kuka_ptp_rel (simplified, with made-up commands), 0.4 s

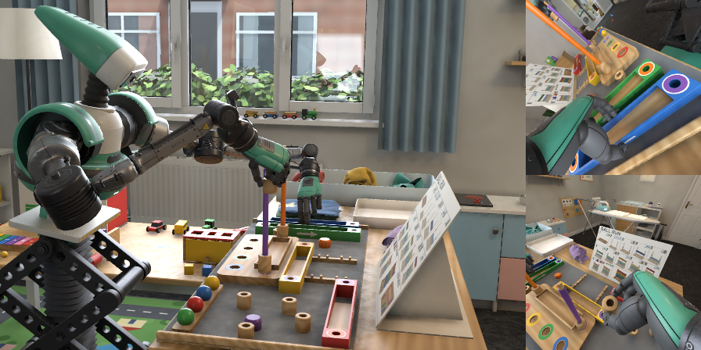R joints 73 61 -40 104 89 -71 37, 548 -200 277, -9 52 -85, 99 17 0, 14, tips 16 26 124, 15 65 125, 7 45 63, -10 43 56, -22 42 51. L joints 72 45 -49 41 100 -91 -106, 587 380 40, 12 -1 -99, 5 100 0, 50, tips 15 -15 124, 23 -80 125, 6 -81 125, -10 -40 66, -21 -39 59. Torso joints 191. Base. Camera 731 -1541 549, -15 97 -19, 99 15 1

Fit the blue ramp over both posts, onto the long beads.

R: PTP_REL {A1 0.02, A2 -0.01, A3 -0.02, A4 0.07, A5 -0.05, A6 -0.01, A7 0.08}
R: GRIP(0.5)
L: PTP_REL {A1 0.00, A2 0.07, A3 -0.03, A4 -0.48, A5 -0.41, A6 0.12, A7 -0.61}
L: GRIP(51.9)
L: SET_thumb({thumb_x -1.2, thumb_y 7.5, thumb_z 1.7})
L: SET_index({index_x 1.0, index_y -1.8, index_z 0.2})
L: SET_middle({middle_x -0.1, middle_y -1.2, middle_z 0.6})
L: SET_ring({ring_x 0.0, ring_y 0.0, ring_z 2.6})
L: SET_little({little_x 0.0, little_y 0.7, little_z 1.7})
